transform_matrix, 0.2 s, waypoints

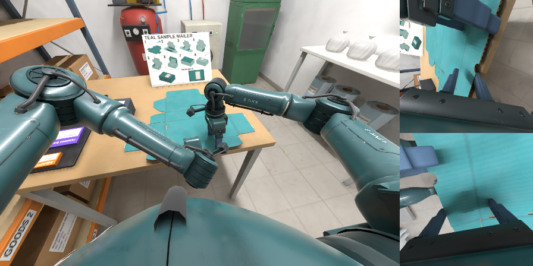R 448 -121 23, -16 -1 -99, 99 6 -16, 98. L 405 -24 37, 76 5 -65, -65 -4 -76, 36. Base. Camera 107 -12 435, 69 -11 -72, -15 -99 0
right matrix: -0.056 0.986 -0.158 0.448 0.998 0.055 -0.009 -0.121 0.000 -0.159 -0.987 0.023; gripper: 0.098
left matrix: 0.067 -0.650 0.757 0.405 -0.998 -0.043 0.051 -0.024 0.000 -0.759 -0.651 0.037; gripper: 0.036
base: 0.000 0.000 0.000

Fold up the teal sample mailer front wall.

right matrix: -0.067 0.979 -0.195 0.445 0.998 0.065 -0.015 -0.122 -0.002 -0.195 -0.981 0.014; gripper: 0.095
left matrix: 0.067 -0.643 0.763 0.414 -0.998 -0.044 0.050 -0.025 0.002 -0.764 -0.645 0.042; gripper: 0.000
